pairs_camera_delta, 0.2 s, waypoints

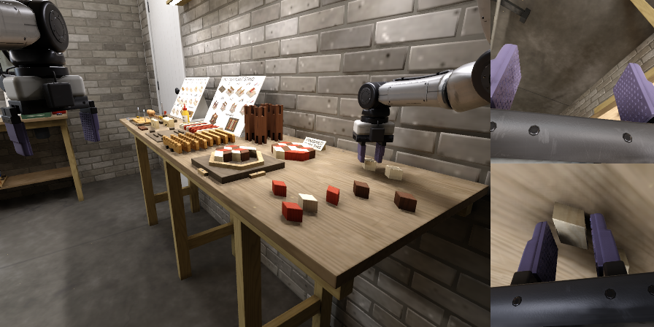R 360 -19 781, 3 95 31, 99 2 -16, 36. L -315 -40 460, 3 95 31, 57 -27 78, 94. Base. Camera 274, -3 -95 -31

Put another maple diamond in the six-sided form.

R: position x=+0 y=+0 z=+0 grip=-36 | L: position x=+0 y=+0 z=+0 | base forward=+0 left=+0 turn_left=+0.0
